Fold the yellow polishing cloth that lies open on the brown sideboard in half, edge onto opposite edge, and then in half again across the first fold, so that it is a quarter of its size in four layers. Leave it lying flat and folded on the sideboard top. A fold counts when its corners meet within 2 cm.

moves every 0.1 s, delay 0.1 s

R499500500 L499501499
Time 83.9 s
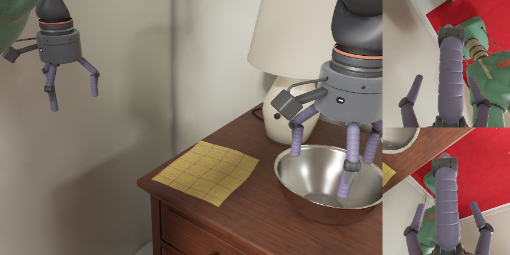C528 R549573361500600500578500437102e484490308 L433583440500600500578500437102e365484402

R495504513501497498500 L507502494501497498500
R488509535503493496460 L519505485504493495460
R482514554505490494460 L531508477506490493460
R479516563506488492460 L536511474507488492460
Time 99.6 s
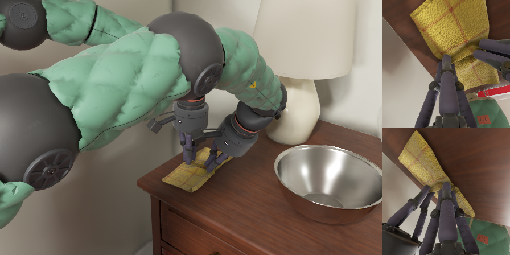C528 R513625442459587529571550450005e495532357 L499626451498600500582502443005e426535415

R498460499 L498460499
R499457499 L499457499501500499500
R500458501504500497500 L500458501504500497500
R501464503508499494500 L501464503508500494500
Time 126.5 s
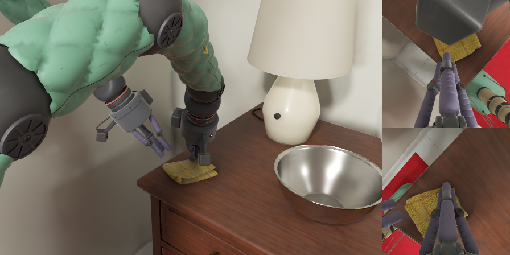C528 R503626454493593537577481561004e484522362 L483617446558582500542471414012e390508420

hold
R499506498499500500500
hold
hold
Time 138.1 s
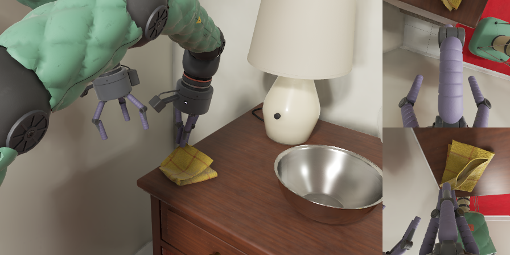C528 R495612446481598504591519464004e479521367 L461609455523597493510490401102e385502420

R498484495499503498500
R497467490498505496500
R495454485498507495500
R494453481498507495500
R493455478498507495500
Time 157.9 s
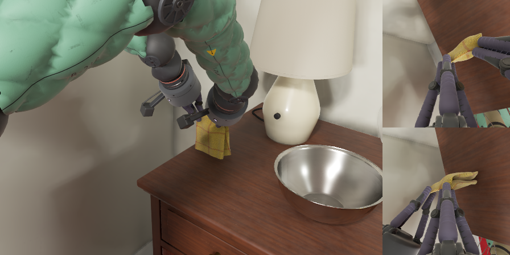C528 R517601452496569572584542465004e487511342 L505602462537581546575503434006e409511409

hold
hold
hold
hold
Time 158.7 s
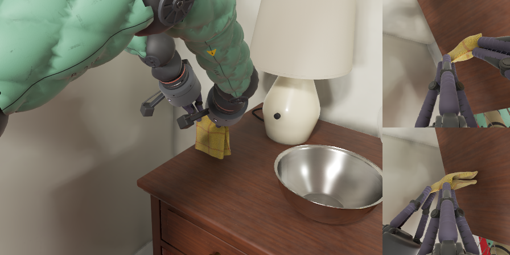C528 R517601452495569572584542465004e487511342 L505602462537581546575503434006e409511409

hold
hold
hold
hold
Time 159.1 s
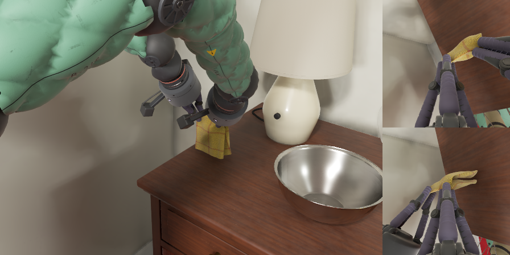C528 R517601452495569572584542465004e487511342 L505602462537581546575503434006e409511409

hold
hold
hold
R490506489 L490507489
R481512479 L481512479
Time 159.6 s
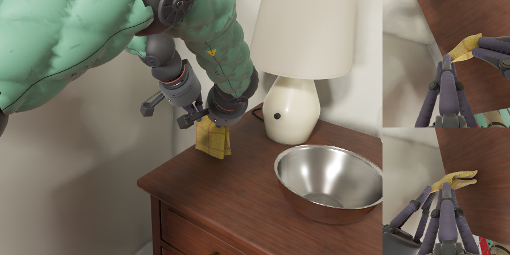C528 R517601451495569572584542465004e487510342 L505602462537581546575503434006e409511409

R473514470 L473514469
R471512467 L471512467
R471513467499500501500 L471513467499500501500
R471517468497500502500 L472516468498500502500
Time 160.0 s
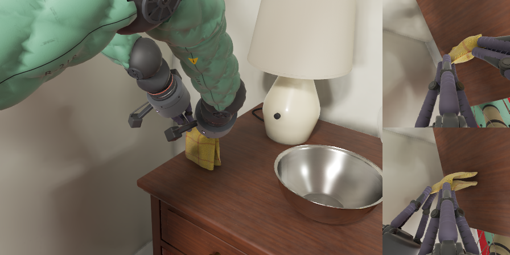C528 R508605442496569573584542465004e483508334 L496606452537581546575503434006e403507405

R474522471496500503500 L473522471496500503500
R475528473495499504500 L475528473495500504500
R479533477494500504500 L479533477494500505500
R482535480494500504500 L482535480495500505500
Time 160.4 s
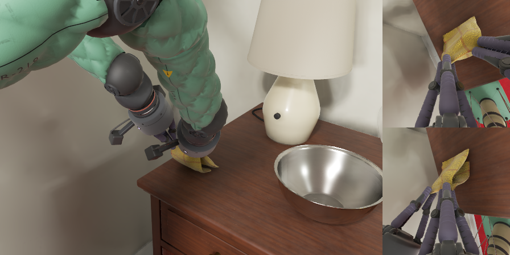C528 R500613432493572569582544463004e481509331 L488614442534584542575503434006e401507403

R486533484495500504500 L485533484495499505500
R489528487496500504511 L488528488496500504508
R492518491 L492518492497500502500
L495509495
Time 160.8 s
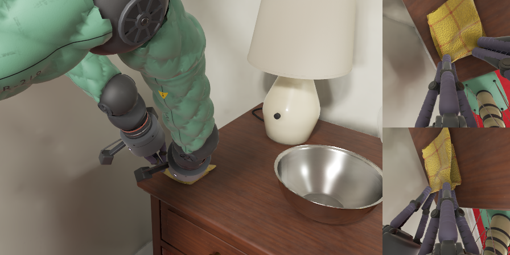C528 R495623426489575565580545460004e482513332 L483624437529588537575503434006e403511404

R496502497 L497502496
R497499497 L497499497
R496495496 L497496496
R496491495499500500500 L495491496
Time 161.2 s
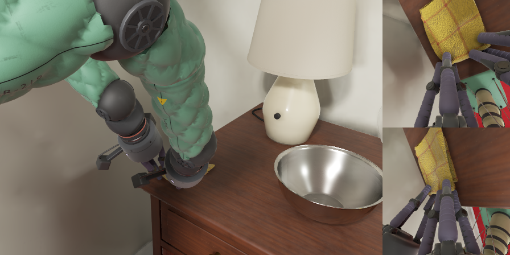C528 R494624425489576565580546460015e482513331 L482625435529589536575503434015e403510404

R496484494496500499500 L494485496499504503500
R496479492492501499500 L494481497498508505500
R497476492490501499540 L494479500497511508540
R499476491489501499540 L493480503496511508540
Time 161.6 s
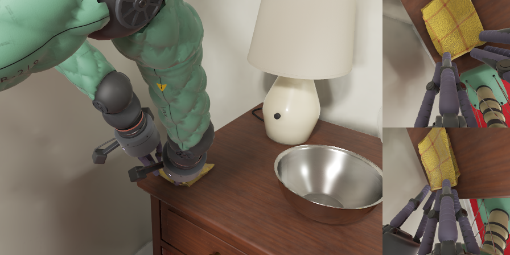C528 R493618423490579560580542457015e482503331 L480620434528590534571505430015e400505404

R499476490489501499540 L491481506496511508540
R500477489489501499540 L490482508496511508540
R502474486488501498540 L488483512496513509540
R504470482485502498540 L485482517495515511540
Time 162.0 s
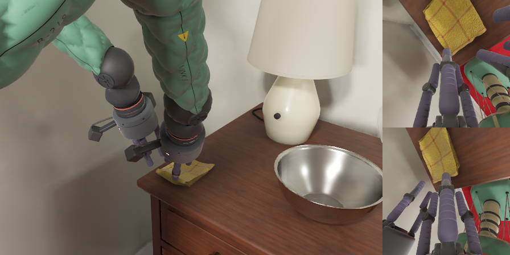C528 R493610420491586550580536452055e482494330 L478613437522594526560508421046e398500406

R507466479483502498540 L483483523495518512540
R509464476482503497540 L481485526494519512540
R508471480486502498540 L485490522495515510500
R505483487491501498527 L491495512497509506500
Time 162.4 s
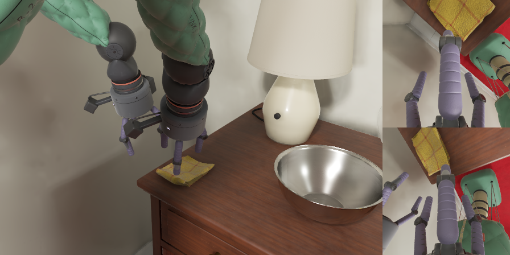C528 R496598413495594533580523444084e477488326 L472607444514598516542509410101e395499411

R502494494 L496499504
hold
hold
hold
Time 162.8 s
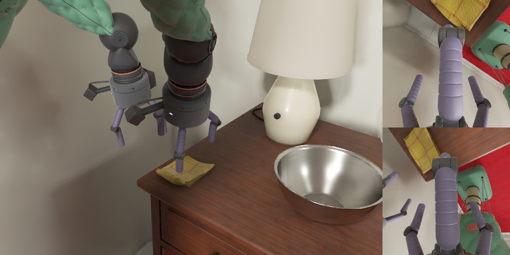C528 R497595411496596527580519443102e476488325 L471606447511599513536509407102e395500412

hold
R497507510500494495460 L500502508499507502500
R496513521499489490460 L500503517498515503500
R495519529498484486460 L503505524497520504500
R495521531498483485500 L505506525497522505500
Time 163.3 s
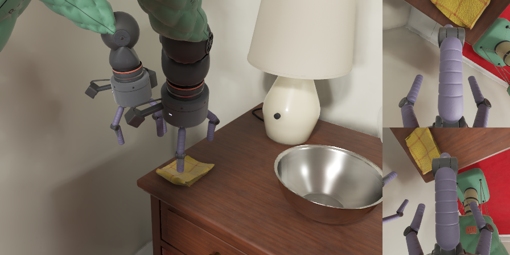C528 R496598415501596527585513449102e476490331 L471607450510599511526508404102e397502415

R496521529498482485500 L509506523497522505500
R496523527498483485460 L511506521498522505500
R496524526498483484465 L513507520498522505500
R497527525499484485500 L515507519498522505500
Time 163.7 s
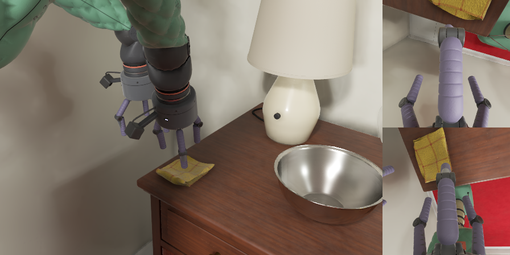C528 R495605425513596525595496468051e475495343 L474609458506600505500505400102e402510419

R497531523499488489500 L516507517497522505500
R497534521500493494500 L516507516497521504500
R497532516500497497500 L512505511498514503500
R497527511
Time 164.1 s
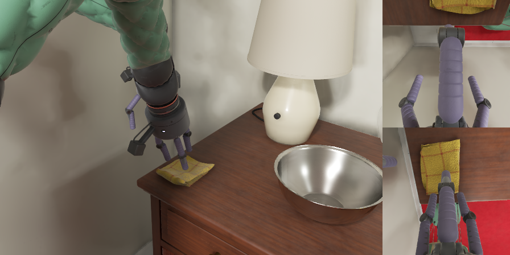C528 R494616433521594526597484481047e474502353 L480611465501600500474501403102e410519422

R498519504
R497513499
R497508496
R495505494
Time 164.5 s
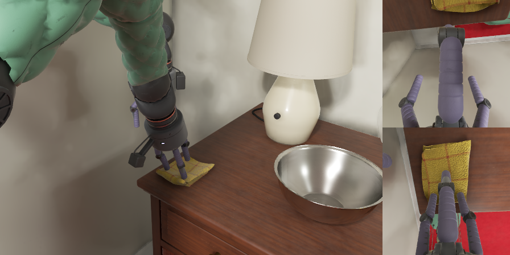C528 R493622435521594526597483482047e475505355 L480611465500600500471500404102e411520422

R494503493
R494501493
R494501493
R495501494
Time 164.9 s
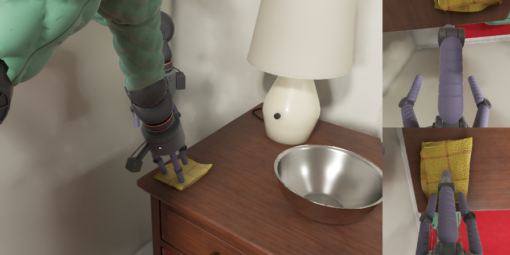C528 R492623433521594527597483481047e474505355 L480611465500600500471500404102e411520422

R496501495
hold
hold
hold
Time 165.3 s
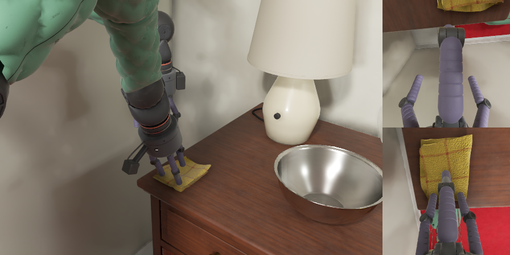C528 R491623432521594527597483482047e474505354 L480611465500600500471500404102e411520422

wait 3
R500500499 L500501498
hold
hold
R500501498
hold
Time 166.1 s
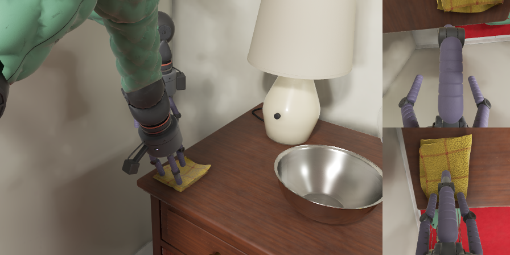C528 R491623432521594526597483482047e474504354 L481612465500600500471500404102e411520422

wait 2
R498500499
R497500498
R497499497
R497498496
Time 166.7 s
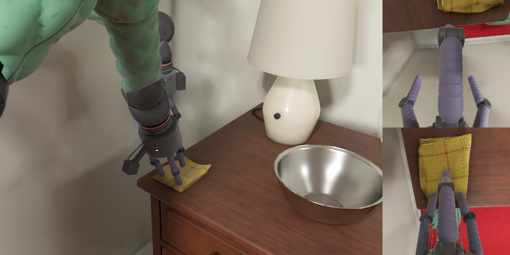C528 R490623431521594526597483482047e474504354 L481612465500600500471500404102e411520422

R497495496
R497490496500499500500
R498479493497497502500
R500467490495494504540
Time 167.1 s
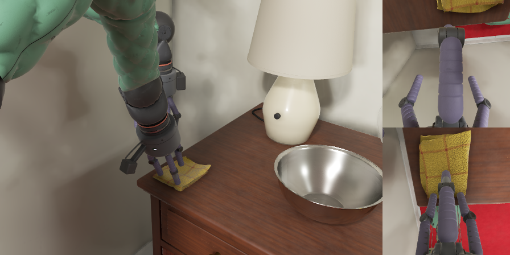C528 R490621430521594527597483482047e473502351 L481612465500600500471500404102e411520422

R504461486493491505540
R509460482492490505540
R515464478492490506540
R518469477492490506540
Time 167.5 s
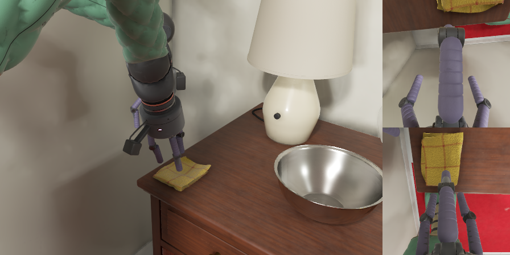C528 R492608425514597520599487493054e474495344 L481612465500600500471500404102e411520422

R513479483495493504540
R507490490
L499500500
hold
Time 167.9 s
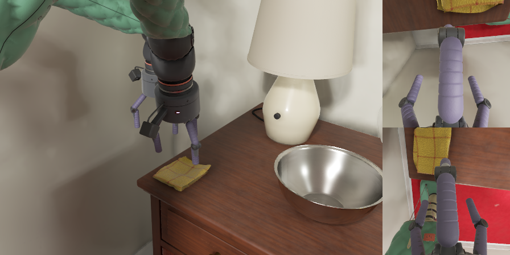C528 R496601420508598516600492501087e475493339 L481612465500600500471500404102e411520422

hold
hold
hold
L490488495500495500500
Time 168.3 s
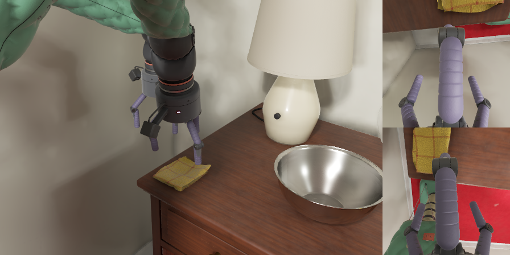C528 R496601420508598516600491501101e475493339 L481611465500600500471500404102e411520422

L481476491500489500500
L472469486500485499500
L468471483500483499500
L465477481500483500500
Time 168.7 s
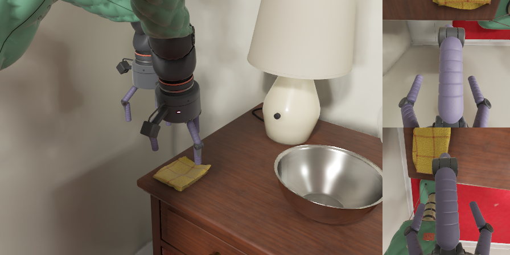C528 R496601420508598516600491501101e475493339 L473603461501600501486501401102e403510420

L465482481499484500500
L474489486499489500500
hold
L496499497
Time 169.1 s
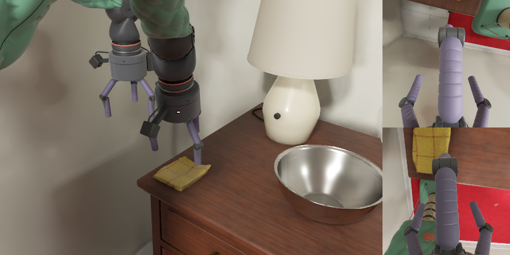C528 R496601420508598516600491501101e475493340 L464598456501600500501500400102e394501417

hold
L499500499500500501500
L499500499
hold
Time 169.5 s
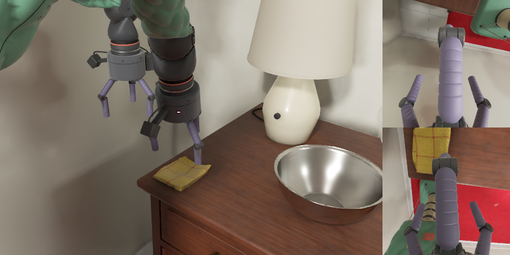C528 R496601420508598516600491501101e475493340 L464598456500600500501500400102e394501417

hold
hold
hold
hold
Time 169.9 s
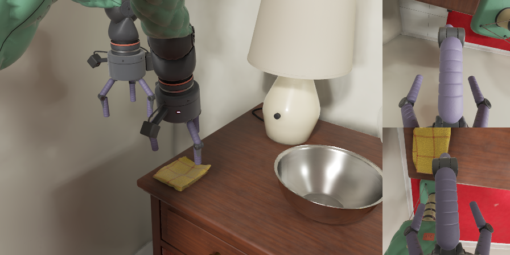C528 R496601420508598516600491501101e475493340 L464598456500600500501500400102e394501417

hold
hold
hold
hold
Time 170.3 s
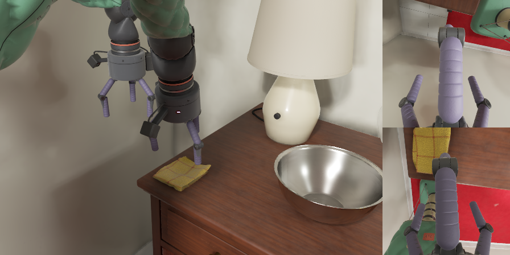C528 R496601420508598516600491501101e475493340 L464598456500600500501500400102e394501417

done
